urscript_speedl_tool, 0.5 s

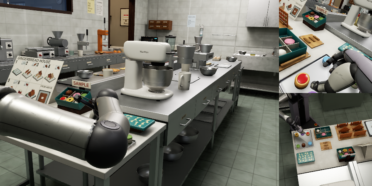R -173 350 840, -49 87 12, 17 -4 98, 27, tips 13 12 105, 12 66 105, 5 36 63, -8 34 55. Base. Camera 441, 1 25 97, 100 -4 0

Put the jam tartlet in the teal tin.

speedl(in_tool([0.009, -0.006, 0.125, 0.00, 0.00, 0.00]), a=5)
rq_move(143)
set_thumb([-0.001, -0.012, 0.000])
set_index([0.000, 0.010, 0.000])
set_middle([0.000, 0.000, 0.000])
set_ring([0.000, 0.000, 0.000])
set_base([0.000, 0.000, 0.000])
